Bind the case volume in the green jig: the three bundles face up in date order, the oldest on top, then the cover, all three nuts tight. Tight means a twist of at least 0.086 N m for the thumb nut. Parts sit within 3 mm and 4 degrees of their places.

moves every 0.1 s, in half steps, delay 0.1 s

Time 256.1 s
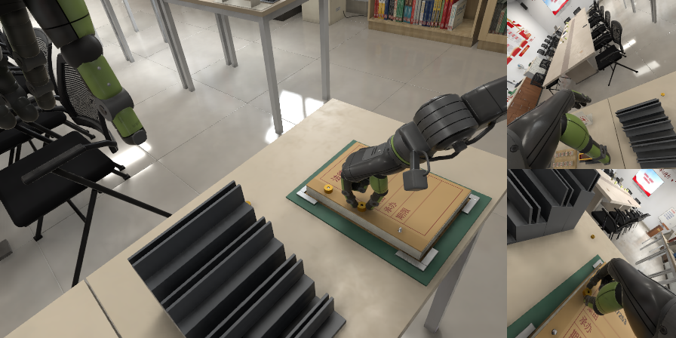C541 R530629362500600501411500547004t514533625i517559626m506545570r490541562l479540556e626570365 L461529304500600500584500446096t515512623i521394624m504394625r487393622l472396602e472531235

Rt503496500i499504500
Rt502496499
Rt497497499i503503499
Rt490500500i508500500
Rt486504500i511496500
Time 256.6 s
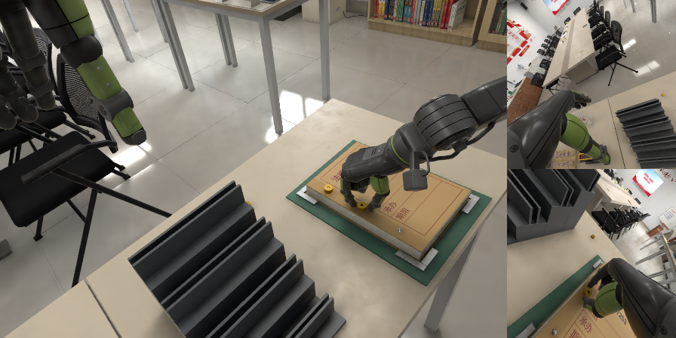C541 R530629362500600501411500547010t515529624i517563626m506545570r490541562l479540556e626570365 L461529304500600500584500446096t515512623i521394624m504394625r487393622l472396602e472531235

Rt488506500i510494500
Rt497509499i504492499
Rt506512499i497489497
Rt512515497i493485495
Rt513509499i494489497
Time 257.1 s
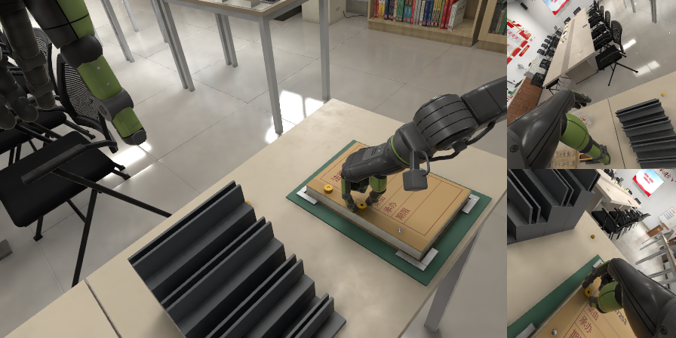C541 R530629362500600501411500547000t505537624i527555625m506545570r490541562l479540556e626570365 L461529304500600500584500446096t515512623i521394624m504394625r487393622l472396602e472531235

Ri495490496
Rt512509498
Rt512511497i496489495
Rt512512496i496488495
Rt512513495i495487494
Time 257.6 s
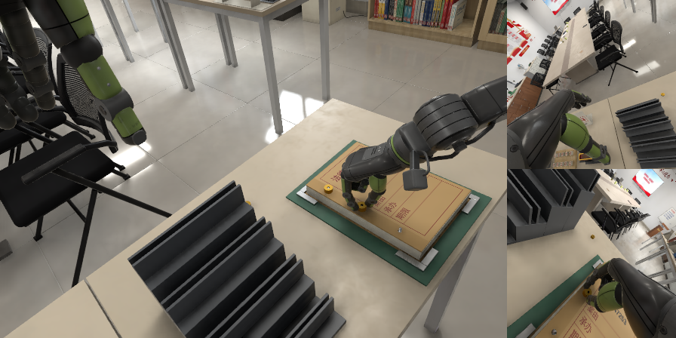C541 R530629362500600501411500547001t508535625i523557626m506545570r490541562l479540556e626570365 L461529304500600500584500446096t515512623i521394624m504394625r487393622l472396602e472531235

Rt512514494
hold
Rt509517494i500485495
Rt503500500i499501500
Rt502498500i499503500
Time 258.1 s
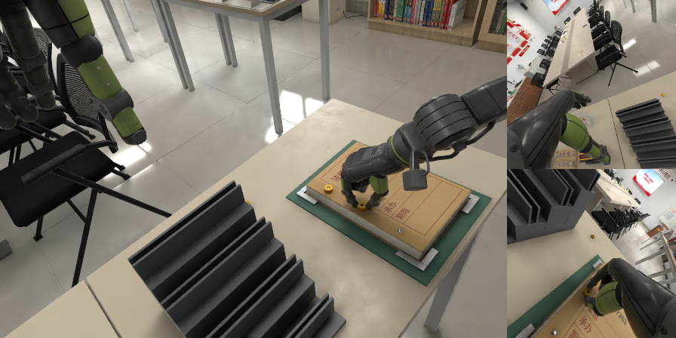C541 R530629362500600501412500547004t515532624i516559626m506545570r490541562l479540556e626570365 L461529304500600500584500446096t515512623i521394624m504394625r487393622l472396602e472531235

Rt502496500i500504500
Rt499497499i501503499
Rt493499500i506501500
Rt488503500i511497500
Rt487506500i511494500
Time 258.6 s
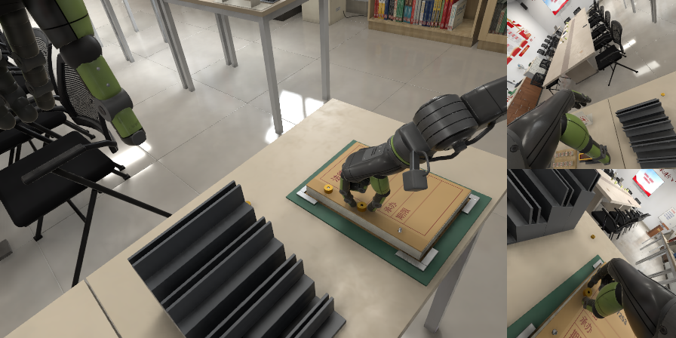C541 R530629361500600501411500546010t514529624i517563626m506545570r490541562l479540556e626570365 L461529304500600500584500446096t515512623i521394624m504394625r487393622l472396602e472531235

Rt493508499i506493499
Rt502510499i499490498
Rt510513498i495487496
Rt512514497i494486495
Rt513509499i495489497
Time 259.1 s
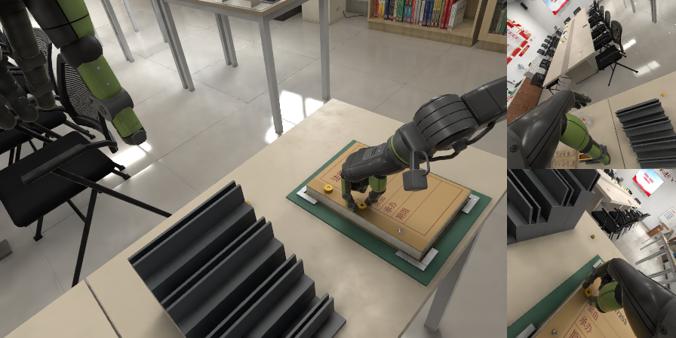C541 R530629362500600501411500547000t504537624i526555625m506545570r490541562l479540556e626570365 L461529304500600500584500446096t515512623i521394624m504394625r487393622l472396602e472531235

Rt513509498i495489496
Rt512510497i495489495
Rt511512496i495488494
Rt511513495
Rt510515494i496486494
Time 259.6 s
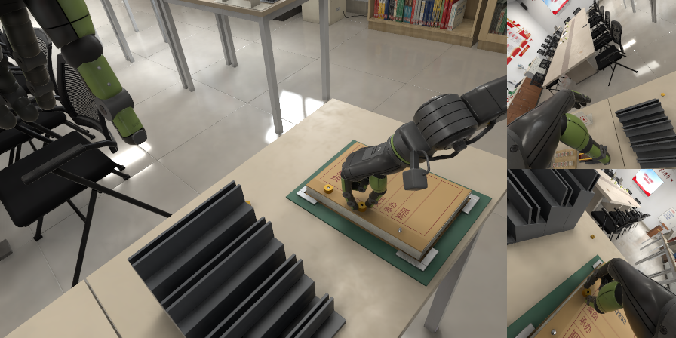C541 R530629362500600501411500547002t510534625i522557626m506545570r490541562l479540556e626570365 L461529304500600500584500446096t515512623i521394624m504394625r487393622l472396602e472531235

hold
Rt508516494
Ri501485495
Rt501498500i499502500
Rt501496500i499505500
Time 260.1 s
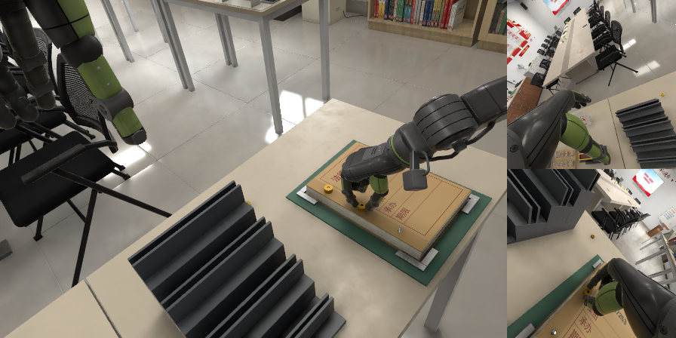C541 R530629362500600501411500547004t516533624i516559626m506545570r490541562l479540556e626570365 L461529304500600500584500446096t515512623i521394624m504394625r487393622l472396602e472531235

Rt499495500
Rt495498500i504502500
Rt489501500i509499500
Rt487505500i512495500
Rt491507500i509494500
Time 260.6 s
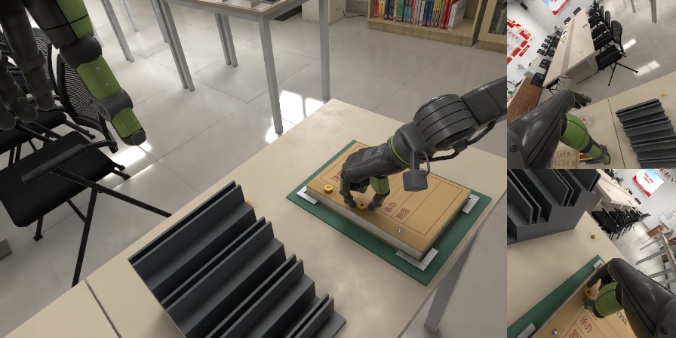C541 R530629361500600501411500546009t509529624i522562626m506545570r490541562l479540556e626570365 L461529304500600500584500446096t515512623i521394624m504394625r487393622l472396602e472531235

Rt499509499i503492499
Rt507512498i496488497
Rt511514497i493485495
Rt512509498i494489496
Rt512509498i495490496
